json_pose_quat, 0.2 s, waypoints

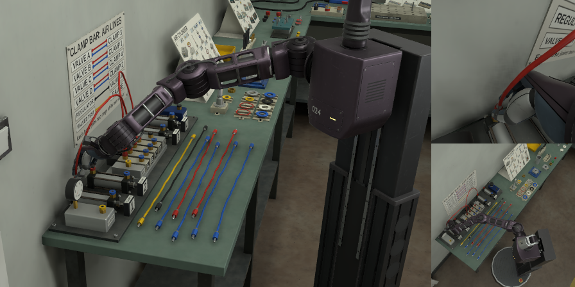R 658 -396 107, 50 -4 -86, -8 -100 1, 9, tips 12 24 105, 13 54 105, 6 37 63, -9 34 56, -18 33 50. Base. Camera 1131 990 924, -50 -74 -45, -84 55 3
{"arm": {"position": [0.658, -0.396, 0.107], "rotation": [0.013, 0.965, -0.036, 0.260], "gripper": 0.009, "thumb": [0.012, 0.024, 0.105], "index": [0.013, 0.054, 0.105], "middle": [0.006, 0.037, 0.063], "ring": [-0.009, 0.034, 0.056], "little": [-0.018, 0.033, 0.050]}, "base": [0.000, 0.000, 0.000]}

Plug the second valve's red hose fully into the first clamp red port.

{"arm": {"position": [0.657, -0.396, 0.112], "gripper": 0.001, "thumb": [0.012, 0.029, 0.105], "index": [0.013, 0.050, 0.105], "middle": [0.006, 0.037, 0.062], "little": [-0.018, 0.032, 0.050]}, "base": [0.000, 0.000, -0.001]}
